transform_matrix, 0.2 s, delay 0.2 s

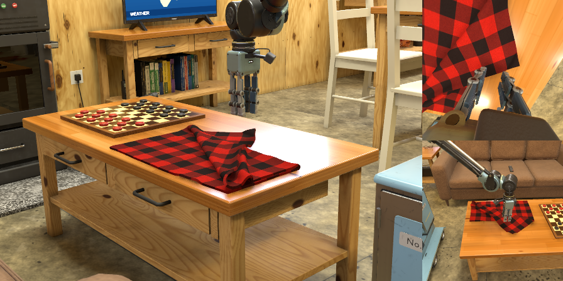R 19 -853 557, 1 1 -100, -100 -5 -1, 36. Camera 1083 277 903, -62 -74 -27, -76 65 -3
matrix: 0.051 -0.999 0.011 0.019 -0.999 -0.051 0.005 -0.853 -0.004 -0.011 -1.000 0.557; gripper: 0.036

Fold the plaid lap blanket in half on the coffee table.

matrix: -0.139 -0.990 0.001 -0.055 -0.990 0.139 -0.004 -0.918 0.004 -0.002 -1.000 0.549
